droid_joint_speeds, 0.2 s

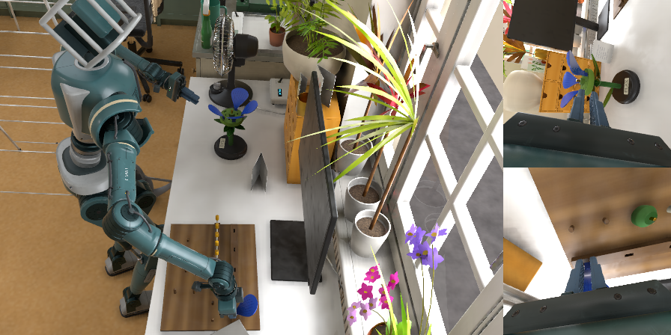R joints 107 111 -137 75 -85 49 169, 195 -697 778, 16 -7 -99, 40 91 0, 13. L joints 25 69 -60 128 -146 3 -69, 401 109 946, 54 -80 -24, -14 20 -97, 11. Torso joints 405. Base. Camera -127 -1315 2111, 35 61 -71, 89 -44 6

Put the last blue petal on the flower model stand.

[-0.06, 0.02, 0.12, 0.04, -0.03, 0.06, 0.02, 0.92, 0.00, 0.00, 0.00, 0.00, 0.00, 0.00, 0.00, 0.90, 0.000, 0.000, 0.000, 0.00]
